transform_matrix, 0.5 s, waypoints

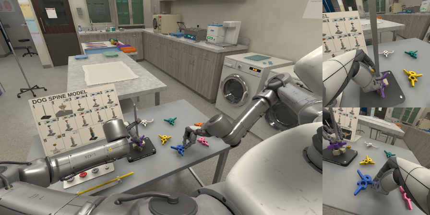R 515 -88 802, 4 34 -94, 99 -10 0, 0, tips 17 42 133, 18 57 135, 7 48 69, -11 46 61. L 637 128 847, 4 -50 -87, -100 -5 -2, 19, tips 15 -26 134, 17 -76 135, 7 -47 80, -11 -44 71. Base. Camera 20 287 1394, 77 -37 -51, -43 -90 0
right matrix: 0.094 0.995 0.036 0.515 0.934 -0.101 0.344 -0.088 0.346 0.002 -0.938 0.802; gripper: 0.000; thumb: 0.017 0.042 0.133; index: 0.018 0.057 0.135; middle: 0.007 0.048 0.069; ring: -0.011 0.046 0.061
left matrix: 0.038 -0.998 0.041 0.637 -0.865 -0.054 -0.499 0.128 0.500 -0.017 -0.866 0.847; gripper: 0.019; thumb: 0.015 -0.026 0.134; index: 0.017 -0.076 0.135; middle: 0.007 -0.047 0.080; ring: -0.011 -0.044 0.071
base: 0.000 0.000 0.000

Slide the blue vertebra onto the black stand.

right matrix: 0.094 0.995 0.036 0.515 0.933 -0.100 0.345 -0.088 0.346 0.001 -0.938 0.814; thumb: 0.022 0.080 0.112; index: 0.026 0.019 0.111; middle: 0.007 0.048 0.068; ring: -0.011 0.046 0.060
left matrix: 0.038 -0.998 0.042 0.638 -0.865 -0.053 -0.499 0.129 0.500 -0.017 -0.866 0.856; gripper: 0.022; thumb: 0.014 -0.023 0.135; index: 0.017 -0.075 0.135
